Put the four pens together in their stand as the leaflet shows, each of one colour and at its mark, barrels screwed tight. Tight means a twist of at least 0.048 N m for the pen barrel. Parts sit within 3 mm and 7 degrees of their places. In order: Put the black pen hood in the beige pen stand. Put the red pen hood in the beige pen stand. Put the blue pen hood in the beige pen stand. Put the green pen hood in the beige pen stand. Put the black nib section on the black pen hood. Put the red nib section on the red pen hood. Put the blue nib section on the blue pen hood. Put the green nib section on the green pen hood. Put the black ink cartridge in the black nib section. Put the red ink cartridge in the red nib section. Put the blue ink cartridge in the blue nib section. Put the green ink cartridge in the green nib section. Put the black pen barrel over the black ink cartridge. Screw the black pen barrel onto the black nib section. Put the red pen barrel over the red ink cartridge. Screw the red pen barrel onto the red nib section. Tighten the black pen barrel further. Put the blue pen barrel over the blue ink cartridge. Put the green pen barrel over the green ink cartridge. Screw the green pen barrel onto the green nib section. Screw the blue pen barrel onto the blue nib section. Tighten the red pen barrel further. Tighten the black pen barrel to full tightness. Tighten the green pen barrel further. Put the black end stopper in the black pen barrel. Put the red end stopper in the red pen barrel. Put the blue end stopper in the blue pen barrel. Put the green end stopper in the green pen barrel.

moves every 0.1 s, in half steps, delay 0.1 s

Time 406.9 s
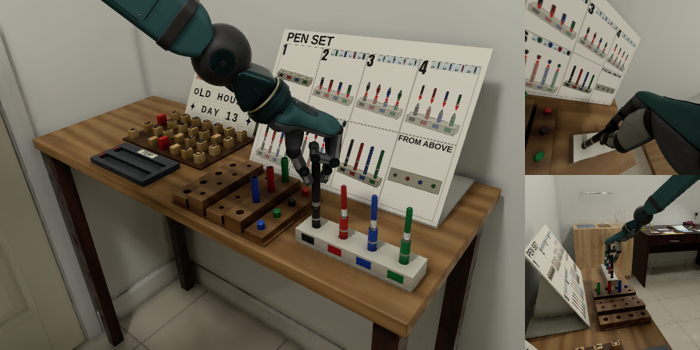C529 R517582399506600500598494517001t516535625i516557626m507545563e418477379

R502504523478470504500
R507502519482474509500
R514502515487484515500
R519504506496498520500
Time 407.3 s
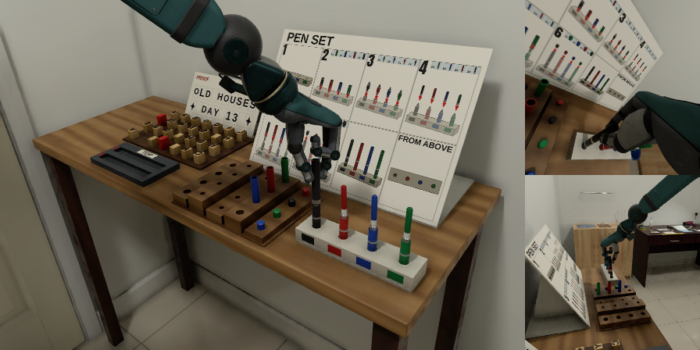C529 R518582403502599487593503536001t516535625i516557626m507545563e419478382

R522502494505516520500
R520500486511528514500
R517502481514534511500
R511502477516534506500
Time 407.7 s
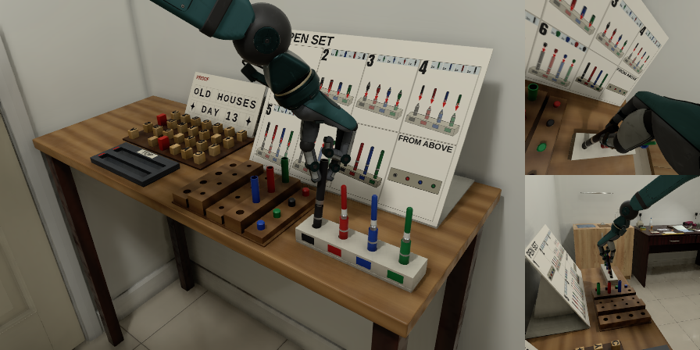C529 R521582402489599491596513526002t516534625i516556626m507545563e424483382

R507500477517536503500
R502500481513528500500
hold
R500500496502504499500
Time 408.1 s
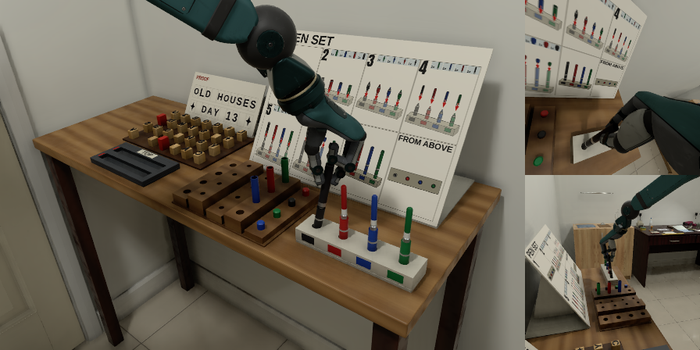C529 R522582398486599504599513506001t516534625i516557626m507545563e424483380

hold
hold
hold
hold
hold
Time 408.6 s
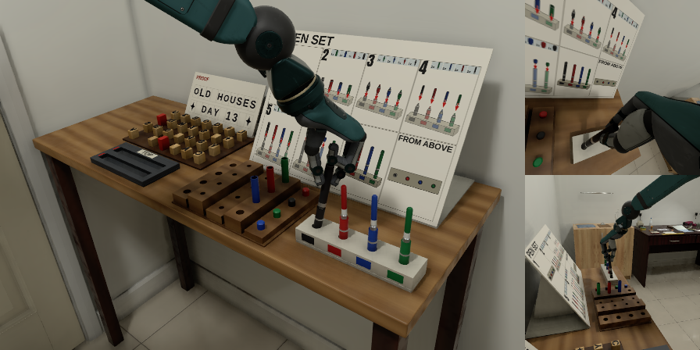C529 R522582398487599504599513506001t516534625i516557626m507545563e424483380

hold
hold
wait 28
R497500490507514496500
R491500482514524493500
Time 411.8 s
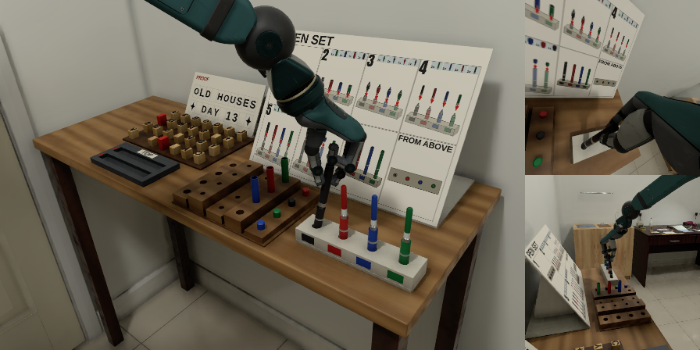C529 R522582398487599504599513506001t516534625i516557626m507545563e424483380

R484500481514522487500
R479500488508510480500
R481498502498492481500
R486498513488478484500
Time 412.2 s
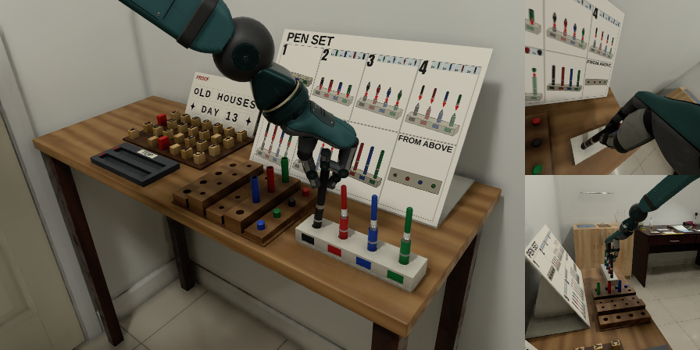C529 R519582396497599514600504494001t516535625i516557626m507545563e420479378

R493498521481470489500
R493498521480468490500
R495500522479468494500
R498502523479470499500
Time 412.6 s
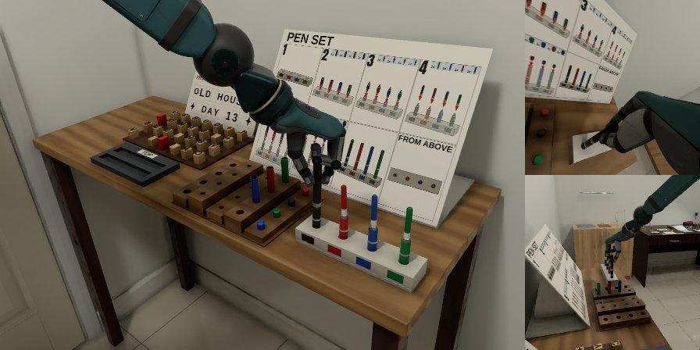C529 R517582398505600503599495512001t516535625i516557626m507545563e418477379

R501504524478470504500
R504504522479472508500
R511504517485482514500
R518504509494494521500
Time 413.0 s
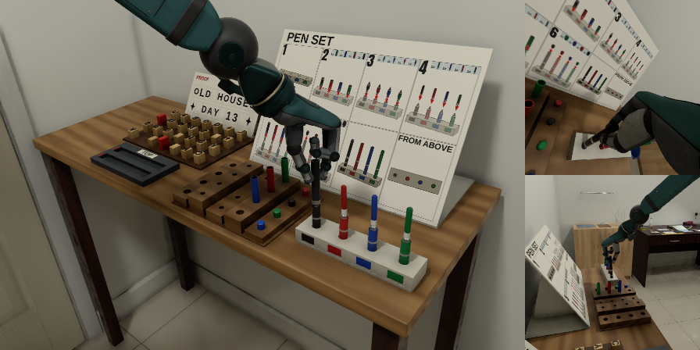C529 R517582402504599489594500534001t516535625i516557626m507545563e419478382

R521504498503512521500
R521502488511526517500
R518502482514532511500
R515502480516534506500
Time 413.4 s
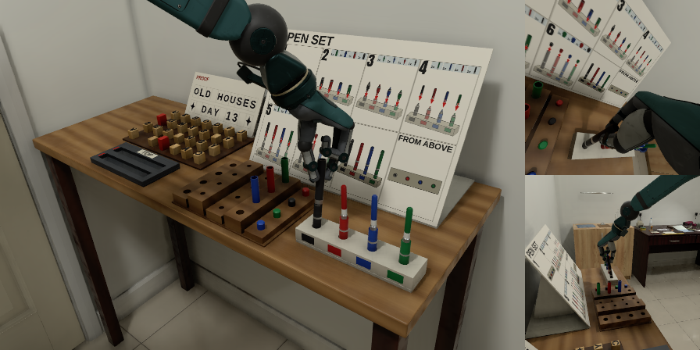C529 R520582402490599489595513529002t516534625i516556626m507545563e424483382

R507502479517536503500
R501502475518536500500
R495502476518534496500
R490502476518532491500
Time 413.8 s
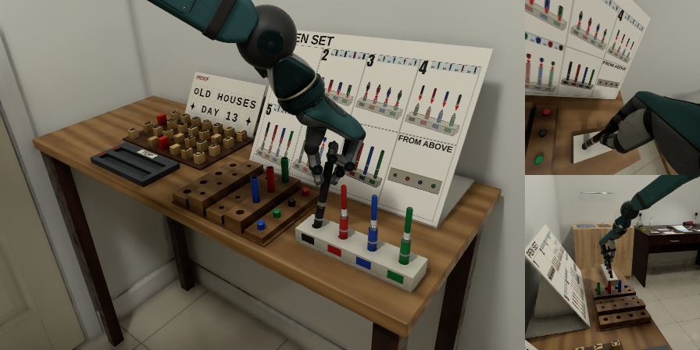C529 R521583399486599503599513507001t516534625i516556626m507545563e424483380

R482502482512520483500
R478500491503504479500
R482500504493486481500
R489500514486476485500
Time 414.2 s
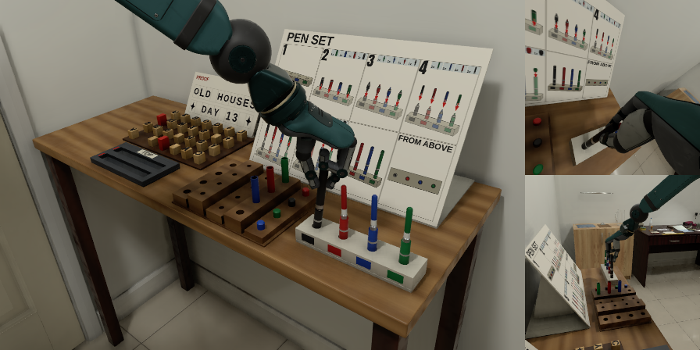C529 R518582396499599512600501496001t516535625i516557626m507545563e419478378

R492498520481470489500
R493498521480470492500
R497500521480470496500
R501502524478468500500
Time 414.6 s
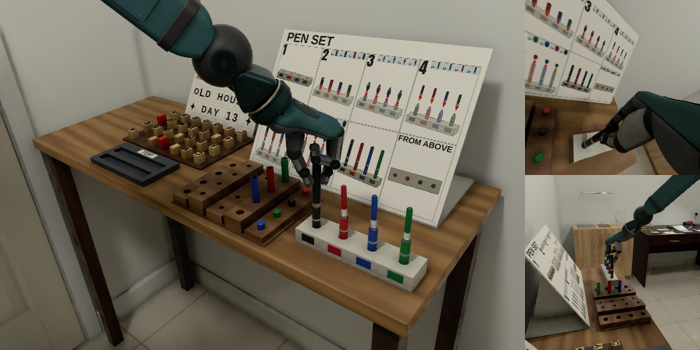C529 R517582399506600500598494517001t516535624i516557626m507545563e418477380

R502502523478468504500
R503502521480472510500t502514495i501487495
R511504514490486516500
R521504506499502521500
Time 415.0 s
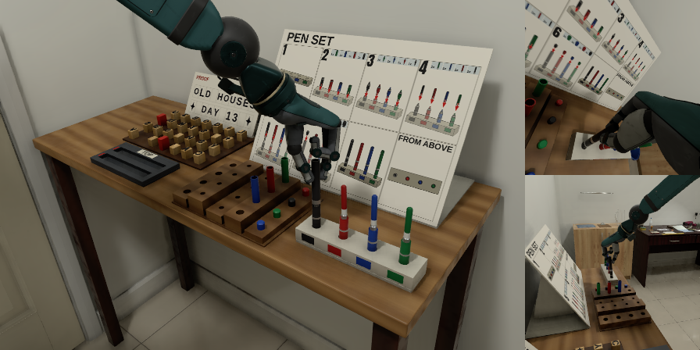C529 R517582402504599487593501536001t516535624i516557626m507545563e419478382

R522502494507518519500
R520502486512528516500i502489496
R515502480514534511500
R511502477516536506500
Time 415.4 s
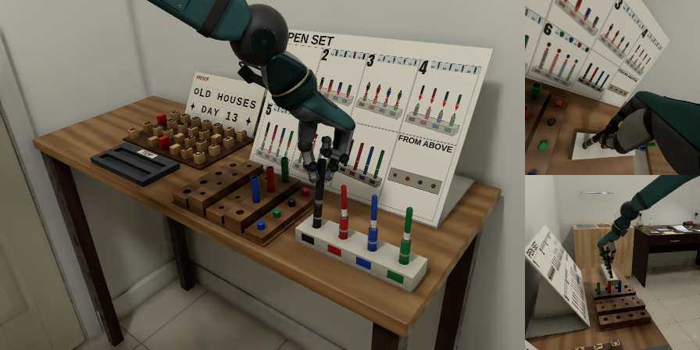C529 R520583402490599490595513528002t516534625i516556625m507545563e424483382

R506502475516536501500
R501502475517536498500
R495502476517534494500
R489502477517530489500
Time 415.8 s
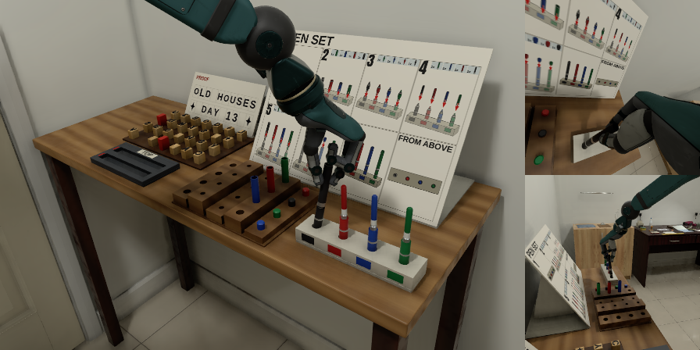C529 R521583398487599505599513505002t516534624i516556625m507545563e424483380

R481500485509514482500
R479498497501496479500
R484498508490482480500
R490498516484474486500
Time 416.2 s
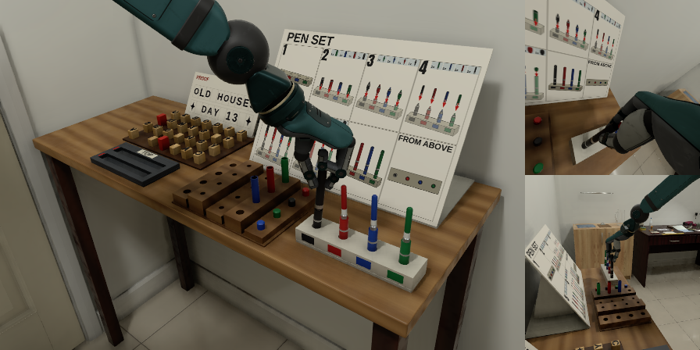C529 R518582396498599512600502496001t517534624i516557625m507545563e420478378

R492498520481470489500
R493498521479470494500
R495500522479470497500
R501502524479470502500
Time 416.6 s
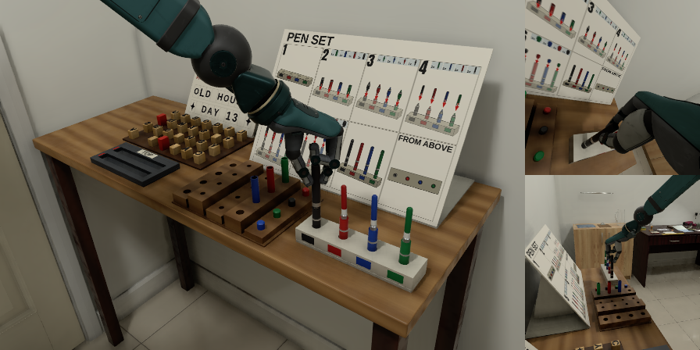C529 R517582399505600500599495516001t517535624i516557626m507545563e418477380

R502504523478470506500t500515495
R506504522480472510500
R516502510490490516500
R524502499502510521500
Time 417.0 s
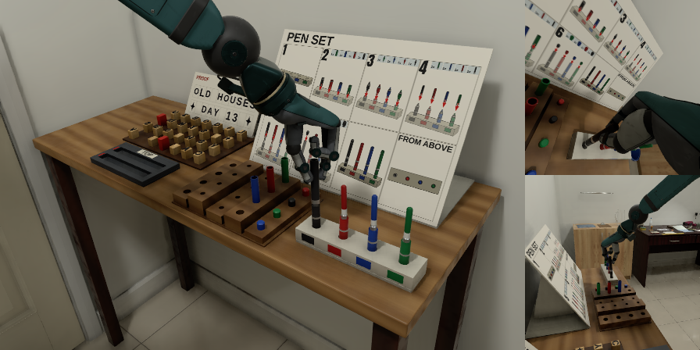C529 R517583403504599486593502537001t516535624i516557626m507545563e419478382

R523502489510524520500
R519500484513530514500
R513500480515534508500
R509502478516536506500
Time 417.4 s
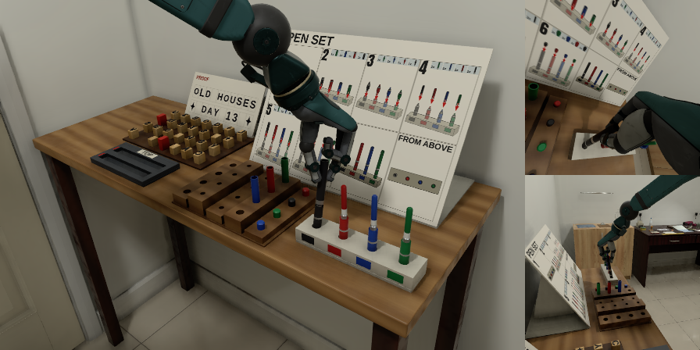C529 R520583401489599491596513526001t515535624i516557626m507545563e424483382

R504502476518536500500
R498502479516532497500
R497502486510520497500
hold
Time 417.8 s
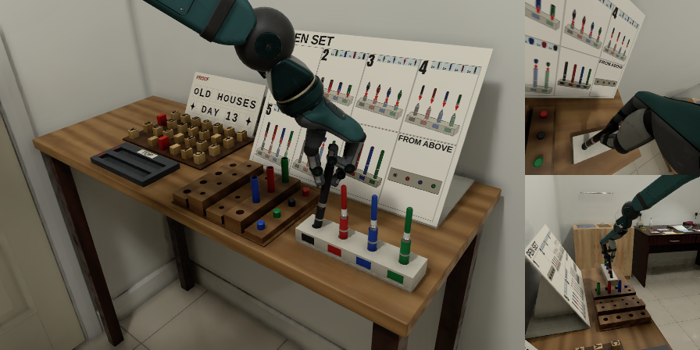C529 R521583398487599506599513504001t515535624i516557626m507545563e424483380

R501502497
hold
R498500496502502499500
R493500490506512495500
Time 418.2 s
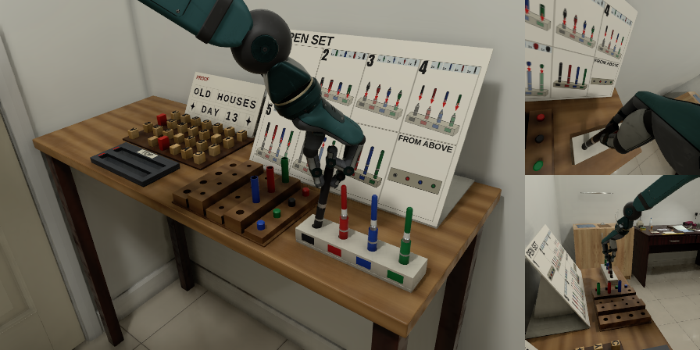C529 R521583397488599508599512501001t515535624i516557626m507545563e424482379

R486500485512518488500
R482498491507508483500
R481496502495490480500
R486496513487476482500
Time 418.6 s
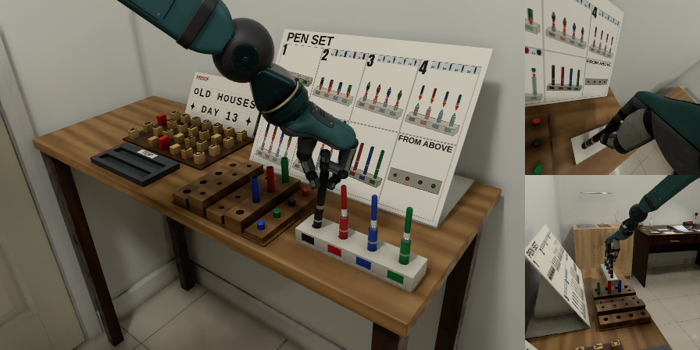C529 R519583396496599514600505493001t516535624i516557626m507545563e420479378

R489498519482472486500
R494498521480470492500
R497498521479468494500
R498500523479468499500
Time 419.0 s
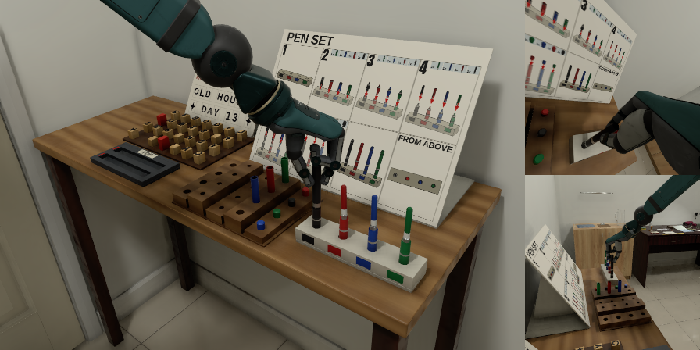C529 R517582399505600501599495515001t516535624i516557626m507545563e418477380

R499502525479470503500
R504502522480472510500
R510502520484478512500
R518504509494494519500
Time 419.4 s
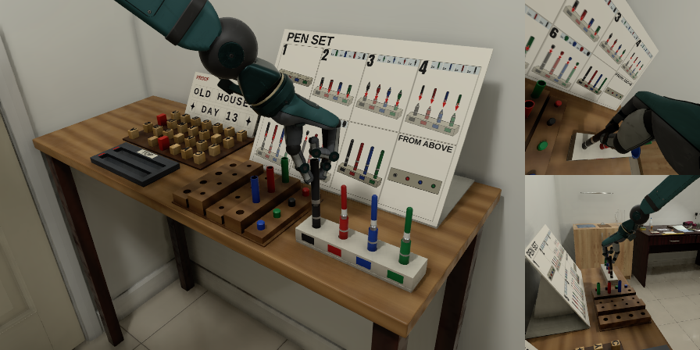C529 R517582402504599489594500534001t516535624i516557626m507545563e419478382

R523504498503514521500
R524502486511526517500
R520502481514532511500
R512502479517536507500
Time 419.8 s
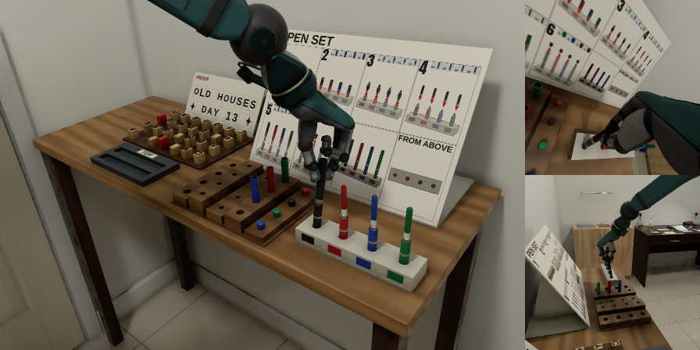C529 R520583402491599489595512530001t515535624i516557625m507545563e424483382

R507502477517536503500
R501502475518536500500
R494502474518534496500
R486500476517530489500
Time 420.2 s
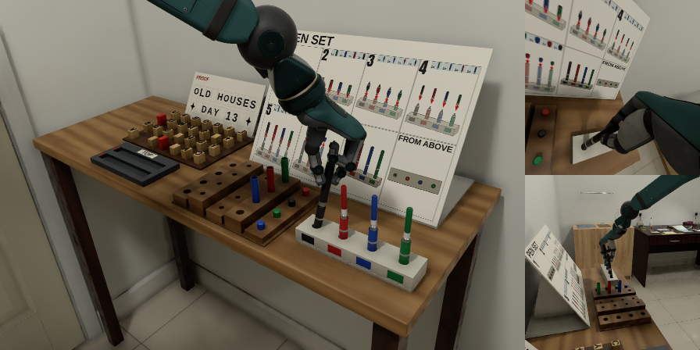C529 R522583398487599506599513504001t515535624i516557626m507545563e424482379

R479500479514522484500
R479498493504502480500
R483498506491484482500t502512496i501490496
R488496517484474486500t502508498i501494498
